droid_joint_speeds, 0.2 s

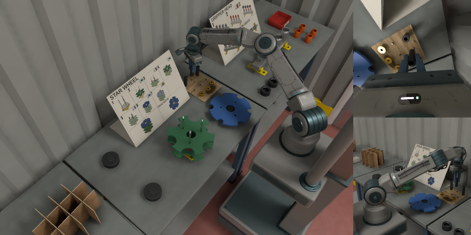R joints 29 67 58 61 -53 77 -48, 722 -52 108, 0 0 -100, 93 -36 0, 18. Torso joints 558. Base. Camera -12 969 1308, 38 -47 -80, -76 -65 1

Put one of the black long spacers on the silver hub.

[-0.01, -0.47, 0.04, 0.49, 0.27, 0.00, 0.84, 1.00, -0.001, 0.000, 0.000, 0.00]
